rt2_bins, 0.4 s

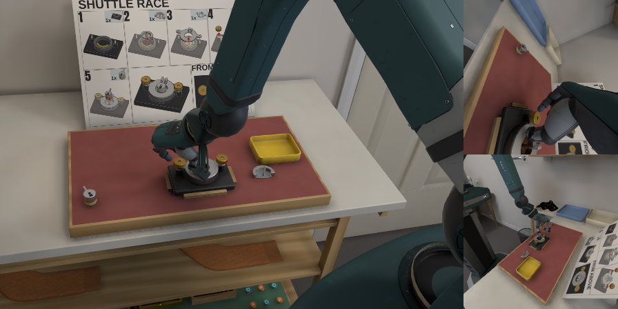R 612 42 77, 23 -35 -91, 83 56 0, 23, tips 15 20 124, 15 72 125, 6 44 72. Base. Camera -47 398 689, 63 -47 -62, -53 -84 9

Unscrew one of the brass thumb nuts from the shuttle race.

0 128 128 128 140 136 112 201 128 128 128 128 128 128 128 128 129 128 128 128
